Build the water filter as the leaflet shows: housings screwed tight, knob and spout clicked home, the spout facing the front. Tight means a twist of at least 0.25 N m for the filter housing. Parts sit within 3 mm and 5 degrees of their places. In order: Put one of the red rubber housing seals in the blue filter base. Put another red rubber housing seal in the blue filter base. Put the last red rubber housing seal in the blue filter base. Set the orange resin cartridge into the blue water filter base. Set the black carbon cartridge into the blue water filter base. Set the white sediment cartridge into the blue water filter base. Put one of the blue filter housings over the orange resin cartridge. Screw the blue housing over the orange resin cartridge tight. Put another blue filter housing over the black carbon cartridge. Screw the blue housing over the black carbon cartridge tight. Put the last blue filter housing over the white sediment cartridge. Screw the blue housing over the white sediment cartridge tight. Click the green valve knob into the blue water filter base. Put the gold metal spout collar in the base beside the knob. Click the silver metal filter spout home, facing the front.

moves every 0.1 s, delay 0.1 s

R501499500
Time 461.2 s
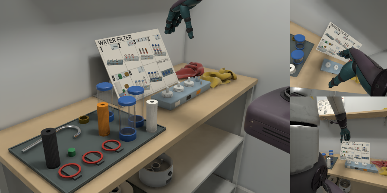C523 R531540487500600500440500580096t515488623i521606624m504606625r487607622l472604602e611456412

hold
Ri501500500r500489501l500498501
Ri502500500m501500500r500458494l502476507
Rm502500500r502437467l506446496
Rr503451448l507440468
Ri501500500r502479458l505464455
Rl501490466
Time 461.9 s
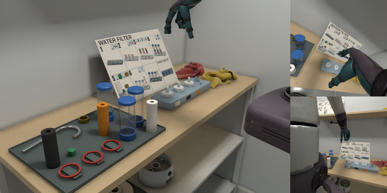C523 R531540487500600500440500580096t515488623i523606624m506606625r489542589l477548596e611456412

Rl500501485
Rr500500498
Rr500500498l500501497 B503504504
Rr500500498 B509514514
Rr500500498 B517528527
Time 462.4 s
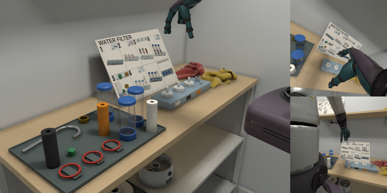C523 R531540487500600500439500580096t515488623i524605624m506606625r490539569l478539561e611456412

R497501499l501500500 B524540539
Rr500501499 B529548547
Rr500501499 B530550549
B528547546
B523539538
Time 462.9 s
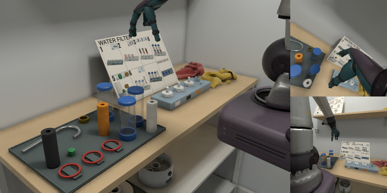C523 R497540471500600500429500571096t515488623i524605624m506606625r490540567l479539560e587456408

B516527527
B508512513
hold
hold
hold
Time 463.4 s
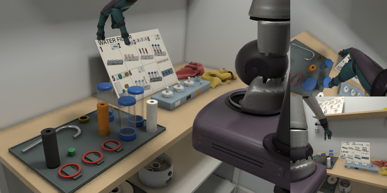C523 R478540459500600500424500565096t515488623i524605624m506606625r490540567l479539560e573456403

hold
hold
hold
hold
R501503497500491500500t500504501i500494501m500495500
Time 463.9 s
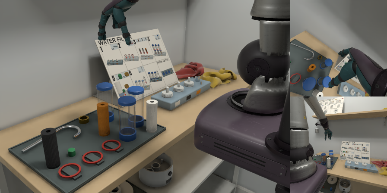C523 R478540460500600500424500565096t515488623i524605624m506606625r490540567l479539560e572456404

R499506493500481500500t500512501i500485501m500488500
R498511489500470500500t500512501i500486501m500488500
R497513486500463500500t500512500i500491500m500488500
R497514485500459501500t500509501i500497500m500496500r500500499l500500499
R497515485500456501500t500503500m500497500l500499500
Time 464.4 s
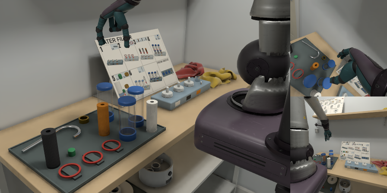C523 R477543457501600500410501544075t515501624i524590626m506592625r490540567l479539560e571456404

R497515485500454501500t500511500i500495500m500495500r500500499l500500499
R497514486500454501500t500500499i500499500m500498500l500500501
R498513486500453501500i500501500
R499513487499453501500t500495500
R499512488499453501500
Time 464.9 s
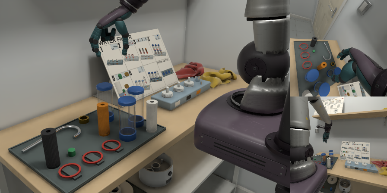C523 R476549451501600500401501486065t515507624i524587626m506588625r490540566l479539560e564456410

R500513488499454501500
R500512489499454501500
R501512489500454501500
R502512489500454500500
R502513488500454500500
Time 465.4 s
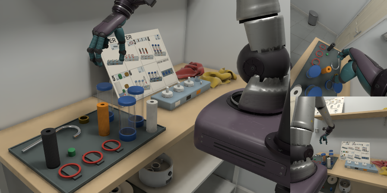C523 R475554446500600500428500431068t515505625i524588626m506588625r490540566l479539560e554460421

R502515485500454500500
R501517481499454500500
R500523472499456500500
R499530463500460500500
R499540457500471500500
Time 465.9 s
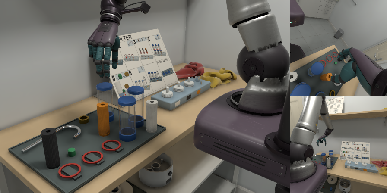C523 R475560440500600500481500402068t515505625i524588626m506588625r490540566l479539560e543465430

R499548456500482500500
R500558465e472516506
R501565477e469521511
R503570490500499500500e467527517
R503571500e467531522
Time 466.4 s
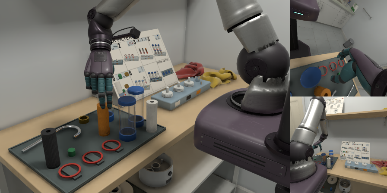C523 R475579425500600500508500400068t515505625i524588626m506588625r490540566l479539560e533471433

R504565506e470532523
R503555508
R503537506
hold
hold
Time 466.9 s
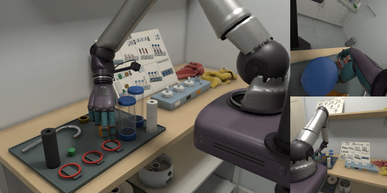C523 R475603426501600500508500400068t515505625i524588626m506588625r490540566l479539560e521482441

R502502500
hold
hold
hold
hold
R502498500
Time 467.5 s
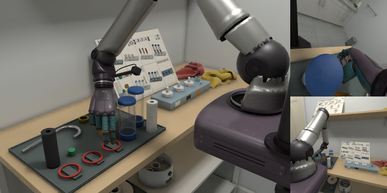C523 R475605427500600500508500400068t515505625i524588626m506588625r490540566l479539560e521483441

hold
hold
R502499501
hold
hold
R502509499
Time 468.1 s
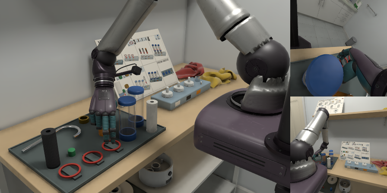C523 R476605427500600500508500400068t515505625i524588626m506588625r490540566l479539560e521483441

R502519498
R502527498
R501527499
R501519499
R501511500500500501500
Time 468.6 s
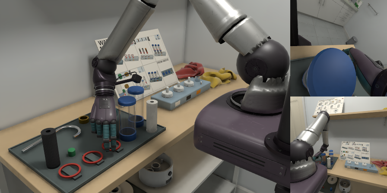C523 R476613426500600500508500400068t515505625i524588626m506588625r490540566l479539560e518487444

hold
R502501500
hold
hold
Rt500505500i500496500m500495500
R501499500500501500500
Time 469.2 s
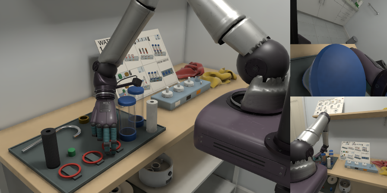C523 R476615426500600500508500400068t515505625i524588626m506588625r490540566l479539560e517489445

R501499500500502500500i500496500m500495500
Rt500504500i500496500m500495500
R501499500500502500500t500504500i500496500m501495500
R501498500500502500500t500504500i500495500m501495500
R501489500t500499500i500495500m500501500
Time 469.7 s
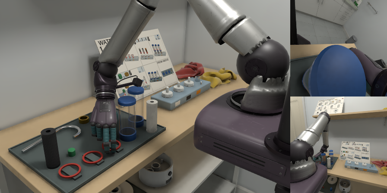C523 R476615426500600500506500400055t515511625i524581626m506581626r490540566l479539560e517489445

R500476501t500501500i500500499m500499500
R499459501t500507499i500499499m500497499l500500499e516476485
R498445502t501512499i500497500m500494499r500500497l501500497e522469480
R498434504500501500500t501513499i499495500e528465477
R500427507t500512499i499493500m500492499r500500497l501501497e532465478
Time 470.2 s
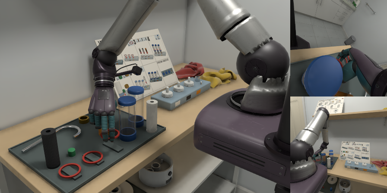C523 R475602427500600500505500400053t515512624i524581625m506580625r490540564l479539558e521483441

R505426513499503500500t500512499r500500497l501500497e536467480
R511428521499504500500l500500498e537470482
R519436532500506500500t500511499i500494499m500493499r500500497l500500498
R527446542500508500500t500507499i500494499m500494499r500501497l500500498
R501501499500500500500t499500501i501497500m500497501r500500506l500499505
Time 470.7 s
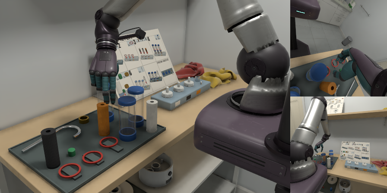C523 R478575434499600500500500400031t515525623i523572625m506571624r490540560l479540554e535470434

R493518486t499500501i500498501m500497501r500500507
Rt500500501i500498501m500497501l500500505
Rt500503500i500496500m500495500
Rt500504500i500495500m500495500
Rt500504500i500495500m500495500
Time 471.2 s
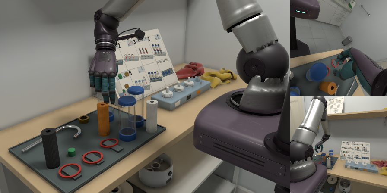C523 R476578432500600500501500400023t515528624i524567625m506565625r490540566l479539560e535470434

Rt500503500i500495500m500495500
Rt500503500i500495500m500495500
Rt500503500i500495500m500495500
Rt500504500i500495500m500495500
Rt500504500i500495500m500495500
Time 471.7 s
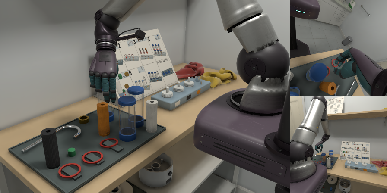C523 R476578432499600500501500400010t515533624i524559625m506557625r490540566l479539560e535470434

Rt500504500i500495500m500495500
Rt500504500i500494500m500496500
Rt499500500i500498500m500503500
R502500493500500502500t500486500i500517500m500517500
R503502484500501503500t500474500i501528500m500530500
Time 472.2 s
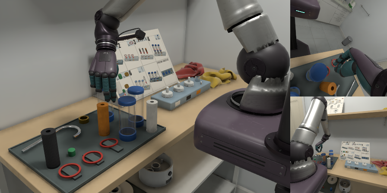C523 R477578432499600500501500400002t515536624i524553626m507554625r490540566l479539560e535470434

R500515483500501504500t500472500i501530500m500525500
R495533489500501504500t500481500i500520500m500520500
R492551499i499510500
R491561506500501502500i499503499e467531524
R495559508
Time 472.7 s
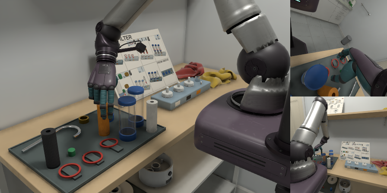C523 R475588428495600500500500400067t515506625i524588626m507587626r490540566l479539560e533472436

R498552508
R501537506
R501522504
hold
hold
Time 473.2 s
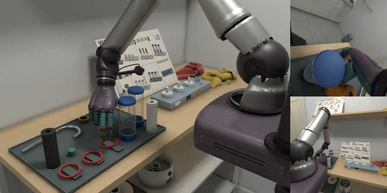C523 R473605431495600500500500400068t515505625i524588625m507588626r490540566l479539560e523482443

hold
hold
R502510500
R502520500
R501528500
R501528500
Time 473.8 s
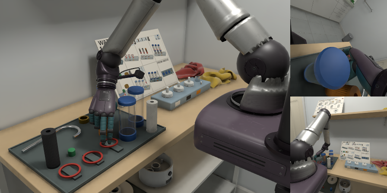C523 R474609431495600500500500400068t515505625i524588625m507588626r490540566l479539560e522484445

R501520500
hold
hold
hold
R501500500
hold
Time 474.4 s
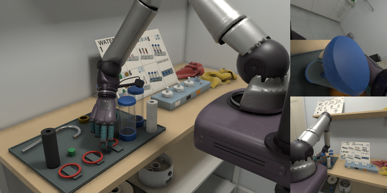C523 R473615431494600500500500400068t515505625i524588625m507588626r490540566l479539560e519489448

hold
Rm499501499
Rt500505500i500494500m500495500
Rm500495500
R501499500m500495500
Rt500504500i500494500m500495500
Rt500504500m500495500
Rt500504500i500495500m500495500
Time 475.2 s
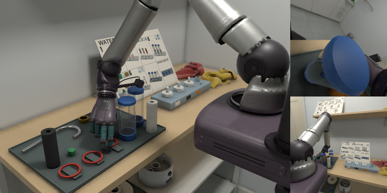C523 R473615430495600500500500400057t515510625i524583625m506582625r490540566l479539560e519489448

Rt500499500i500495500m500499500
Rt500502500i500499500m500499500
Rt500510499i499497500m500496499r500500498l500500498
Rt501517498i499494499m500493498r500500497l501500497
Rt501517498i499492499m500492498r500500497
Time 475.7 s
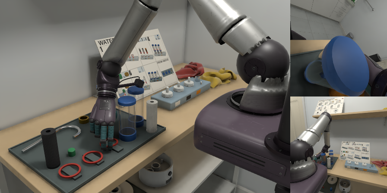C523 R473615430494600500500500400053t515512625i524580625m506579625r490540565l478539559e519489448

R501498500t501516497i500490499m500490498r500500497l501501497
R502497500t501515497i499489499m500490498r500500497
R502494501i499490499r500500497l500500498
R502492501m500491499r500500497l500500498
R502490501t501517497i499492499m500492499l500500498
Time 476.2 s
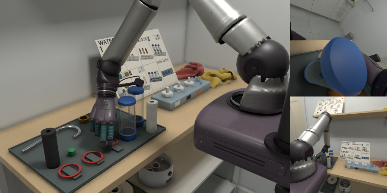C523 R473614430494600500500500400044t515517624i524577625m506576625r490540560l479540555e519489447

R501490500r500501498l500501498
R501492500
hold
Rr499501499l500501498
hold
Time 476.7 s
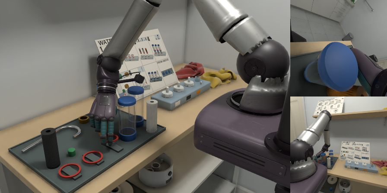C523 R473611431494600500500500400044t515517624i524576625m506575625r491541558l479541553e521487446

R501499500
Rr500501499
hold
R502499498500499500500
R504500494500496499500
R505500490500494498500
R506501488500492497500
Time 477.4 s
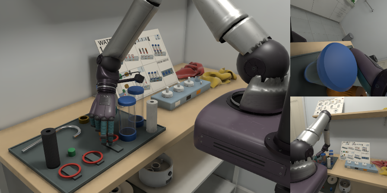C523 R474611430495600500501500400044t515517624i524576625m506575625r490542556l478541551e521487446

R506502488500493497500
R506504490500494498500
R505504493500496499500
R504503496500497499500
hold
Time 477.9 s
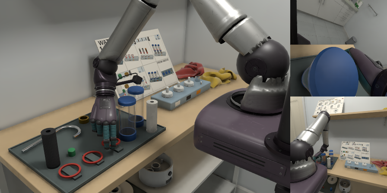C523 R476612426498600500509500400044t515517624i524576625m506575625r490542556l478541551e518488444

hold
hold
Rt502513498i499494500m500494499
R501500500500499500500t501505500i500498500m500498500
R501501501500500500500t500499500i500501500m500501500
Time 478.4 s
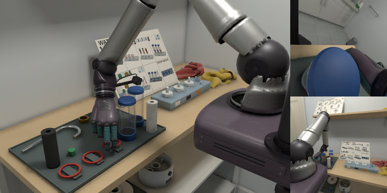C523 R476613426499600500511500401044t515517624i524577625m506575625r490542556l478541551e518488444

R501502501500501500500t499497500i500503500m500503500
R501504502500502499500t499495500i500505500m500505500
R500505503500503499500t499487500i500511500m500512500r500500503l500500503
R500505502t500487500i500509500m500510500r500499504l500499503
Rt500489499i500505500r500498507l501498506
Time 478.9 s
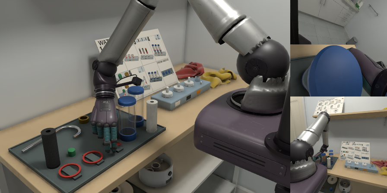C523 R476614426499600500510500400057t515511625i524583626m506582625r490542557l478541551e517489445

Rt500499500l500499503
Rt500503500r500499505
Rr500500502l500500502
Rr500500502
Rt500505500i500496500m500495500l501499503
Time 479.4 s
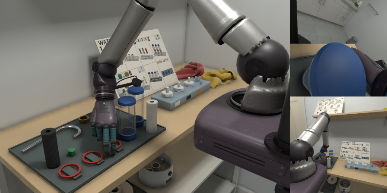C523 R476615426500600500508500400069t515504624i524588626m506588625r490540565l478540557e517489445

Rt500505500
R501499500500501500500t500505500i500496500m500495500
R501499500500502500500t500505500i500496500m500495500
Rt500505500i500496500m500495500
R502499501500502500500t500504500i500495500m500495500
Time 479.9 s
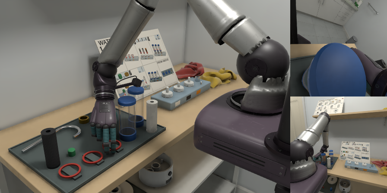C523 R475615426500600500507500400056t515511624i524582626m506581625r490540566l479539559e517489445

R502497501500502500500t500499500i500500499m500499500
R501488501t500505500i500499500m500499500r500500499
R499476500t501510499i499497500m500497499r500500497l500501498
R497459501t501513499i499495500m500495499l501500497e515476485
R495444502r500500497l501500497e521469480
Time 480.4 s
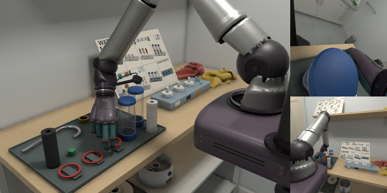C523 R475611426500600500505500400053t515513624i524582625m506580625r490540564l479539558e518488444

R496433504500501500500t500512499i500493500m500493499r500500497l501500498e527465477
R498427508r500500497l500500498e531466478
R504426516500502500500r500500497l500500498
R510429526500502500500i499493499r500500497l500500498
R520439537500503500500
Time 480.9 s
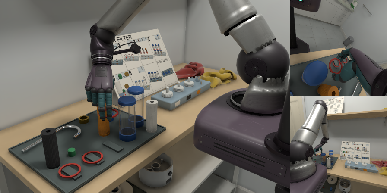C523 R474585429500600500504500400052t515513624i524581626m506579625r490540560l479539554e529475437

R530452548500504499500t501512499i499494499r500501498l500501498
R538469557500506499500
R543485561500506499500
R546498563500507500500r500501499l500501499
R547507563500507500500e511504519
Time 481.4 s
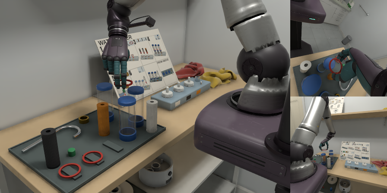C523 R485570449500600500498500400052t515513624i524581625m506579625r490541558l479540552e541468436

R548511563500508500500
R548513562500509500500r499501499l500501499
R548514562500510500500
R547514562500512500500
R547514563500515499500
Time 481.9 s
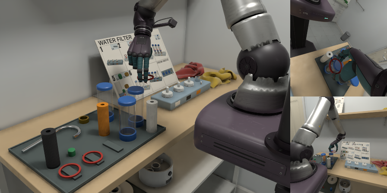C523 R503575473499600500486500401052t515513624i524581625m506579625r490542556l478542551e546470444

R546513563500517499500
R546513563501521499500e512519531
R545513562501523500500e514520531
R543512559501525500500e515520530
R541511557500526500500e517521529
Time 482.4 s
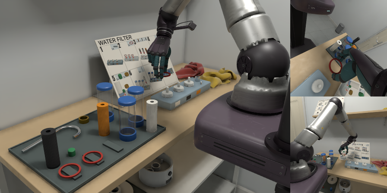C523 R520580498500600500461500408052t515513624i524581625m506579625r490542556l478542551e551477457

R540511555500527500500
R540512554501527500500
R540513554501527500500
R540515553501527500500
R541517553501527500500
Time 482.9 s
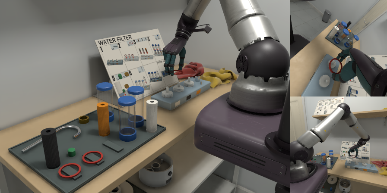C523 R535585520500600499431500427052t515513624i524581625m506579625r490542556l478542551e558486468

R541519552501527500500
R541524550501527500500
R539530546501525500500e521538525
R531535536501520500500
R521536524501513500500
